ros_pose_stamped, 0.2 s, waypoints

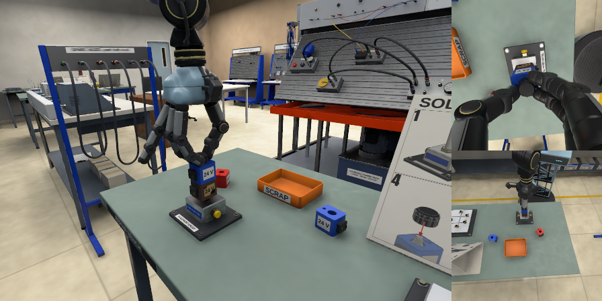R 697 9 961, 0 0 -100, -99 -14 0, 19, tips 0 -23 175, 30 9 177, 0 19 177, -30 108 170. Camera 574 -483 1135, 34 88 -33, 93 -37 -4
pose: {position: {x: 0.6965, y: 0.0095, z: 0.9611}, orientation: {x: -0.756, y: 0.654, z: -0.001, w: 0.001}}
gripper: {position: 0.0188}
thumb: {thumb_x: 0.0000, thumb_y: -0.0227, thumb_z: 0.1751}
index: {index_x: 0.0303, index_y: 0.0091, index_z: 0.1769}
middle: {middle_x: 0.0000, middle_y: 0.0195, middle_z: 0.1771}
ring: {ring_x: -0.0303, ring_y: 0.1084, ring_z: 0.1701}

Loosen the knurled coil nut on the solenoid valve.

pose: {position: {x: 0.6945, y: 0.0087, z: 0.9629}, orientation: {x: -0.800, y: 0.600, z: 0.000, w: 0.001}}
gripper: {position: 0.0043}
thumb: {thumb_x: 0.0000, thumb_y: -0.0019, thumb_z: 0.1662}
index: {index_x: 0.0303, index_y: -0.0040, index_z: 0.1709}
middle: {middle_x: 0.0000, middle_y: 0.0029, middle_z: 0.1711}
ring: {ring_x: -0.0303, ring_y: 0.1084, ring_z: 0.1702}
